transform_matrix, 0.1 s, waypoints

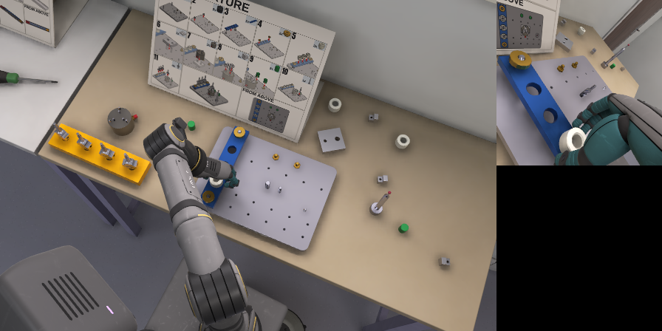R 339 171 59, 0 8 -100, 29 -96 -8, 37, tips 14 12 106, 17 62 105, 3 62 104. Base. Camera 9 -63 1126, 34 16 -93, 44 -90 1
matrix: 0.958 0.285 0.004 0.339 0.284 -0.955 0.080 0.171 0.026 -0.076 -0.997 0.059; gripper: 0.037; thumb: 0.014 0.012 0.106; index: 0.017 0.062 0.105; middle: 0.003 0.062 0.104
base: 0.000 0.000 0.000

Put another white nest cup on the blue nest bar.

matrix: 0.958 0.285 0.004 0.339 0.284 -0.955 0.080 0.171 0.027 -0.076 -0.997 0.060; gripper: 0.047; thumb: 0.013 0.008 0.105; index: 0.017 0.069 0.105; middle: 0.003 0.069 0.105
